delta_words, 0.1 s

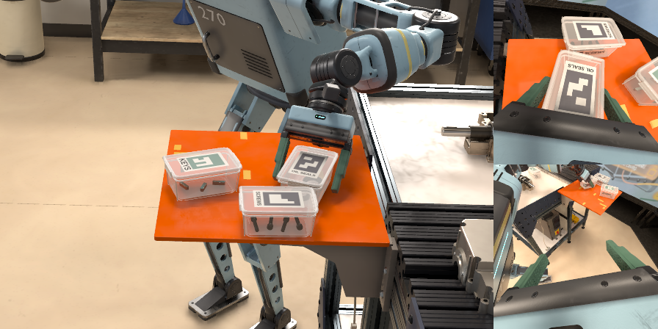R -208 520 1837, 46 58 -67, -67 -26 -69, 110. L 130 707 1215, -25 68 -69, -94 0 33, 93. Camera 1724, 2 49 87, 100 -4 0

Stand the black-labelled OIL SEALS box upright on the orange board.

L right 0 close 21
